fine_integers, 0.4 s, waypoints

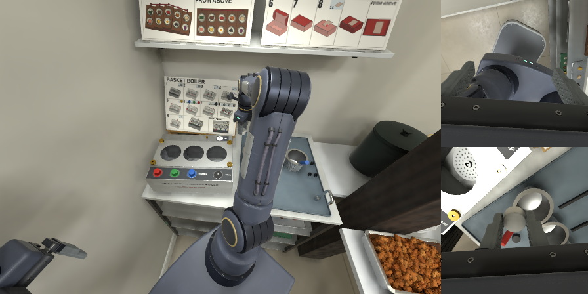R 336 -547 256, 0 0 -100, 10 -100 0, 31. L 250 156 383, 0 0 -100, 34 -94 0, 110. Base. Head -47 48. Camera 25 -58 767, 46 -49 -74, -73 -68 0
33583,-54690,25577,-31369,-1559,17,3103,25042,15648,38299,30938,5391,43,11000,0,0,0,-8195,8394

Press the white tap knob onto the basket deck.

42631,-52464,24371,-31368,-1574,-42,0,25067,15660,38293,30931,5391,36,11000,4,-1,3,-8192,8394
